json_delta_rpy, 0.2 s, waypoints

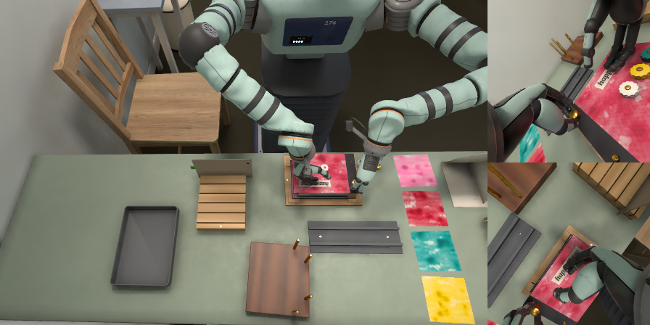R 548 1 92, 17 80 -57, -12 -56 -82, 35, tips 12 15 104, 20 63 105, 6 64 105. L 552 102 74, -1 -1 -100, -97 24 1, 9, tips 11 -29 104, 20 -53 105, 5 -49 104. Base. Camera 892 -164 883, -45 -6 -89, -2 100 -5

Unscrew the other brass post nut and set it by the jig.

{"right": {"position": {"x": 0.4, "y": -0.1, "z": -4.0}, "rotation": {"roll": 0.5, "pitch": 0.0, "yaw": 0.0}, "grip": 0.50, "thumb": {"thumb_x": -0.1, "thumb_y": 0.0, "thumb_z": 0.0}, "index": {"index_x": 0.0, "index_y": 0.1, "index_z": 0.0}, "middle": {"middle_x": 0.1, "middle_y": 10.8, "middle_z": 0.8}}, "left": {"position": {"x": 1.6, "y": -2.3, "z": 0.4}, "rotation": {"roll": 0.6, "pitch": -0.3, "yaw": 27.5}, "grip": 0.00, "thumb": {"thumb_x": 5.0, "thumb_y": -11.0, "thumb_z": -4.0}, "index": {"index_x": -0.8, "index_y": 4.5, "index_z": -1.2}, "middle": {"middle_x": -0.9, "middle_y": 3.2, "middle_z": -0.7}}}
